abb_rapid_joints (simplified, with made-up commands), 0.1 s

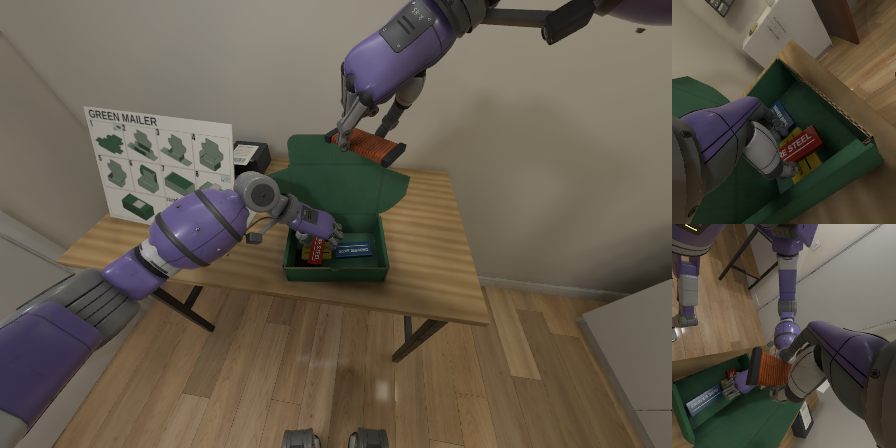R joints 146 43 -103 103 140 -61 -75, 452 -38 1151, 30 17 -94, -50 87 0, 29, tips 15 16 124, 15 76 125, 7 45 63, -10 43 56. L joints 68 32 -53 95 74 -67 -54, 496 43 834, 19 -1 -98, 6 100 0, 45, tips 15 -16 124, 21 -77 125, 4 -77 125, -13 -78 121. Torso joints 431. Base. Head 0 50. Camera 164 0 1309, 64 0 -76, 0 -100 0
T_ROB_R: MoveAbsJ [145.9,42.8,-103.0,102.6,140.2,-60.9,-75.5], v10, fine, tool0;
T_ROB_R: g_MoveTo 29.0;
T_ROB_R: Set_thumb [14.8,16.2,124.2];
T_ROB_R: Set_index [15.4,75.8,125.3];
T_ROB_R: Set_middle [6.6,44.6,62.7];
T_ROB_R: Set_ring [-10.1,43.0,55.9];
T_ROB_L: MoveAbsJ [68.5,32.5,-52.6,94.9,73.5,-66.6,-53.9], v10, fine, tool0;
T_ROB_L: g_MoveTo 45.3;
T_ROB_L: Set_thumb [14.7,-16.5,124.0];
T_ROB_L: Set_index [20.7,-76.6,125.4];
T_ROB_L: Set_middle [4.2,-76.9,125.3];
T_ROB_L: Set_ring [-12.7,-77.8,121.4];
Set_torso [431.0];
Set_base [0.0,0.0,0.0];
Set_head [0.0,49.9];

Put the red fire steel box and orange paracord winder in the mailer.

T_ROB_R: g_MoveTo 14.0;
T_ROB_R: Set_thumb [15.7,33.1,121.2];
T_ROB_R: Set_index [16.9,57.8,121.7];
T_ROB_R: Set_middle [6.6,44.6,62.6];
T_ROB_R: Set_ring [-10.1,43.0,55.8];
T_ROB_L: MoveAbsJ [69.6,32.8,-52.0,96.4,74.1,-68.2,-52.3], v100, fine, tool0;
T_ROB_L: g_MoveTo 45.2;
T_ROB_L: Set_thumb [14.8,-17.1,124.1];
T_ROB_L: Set_index [20.8,-76.6,125.7];
T_ROB_L: Set_middle [4.2,-77.0,125.2];
Set_base [0.1,0.2,0.0];
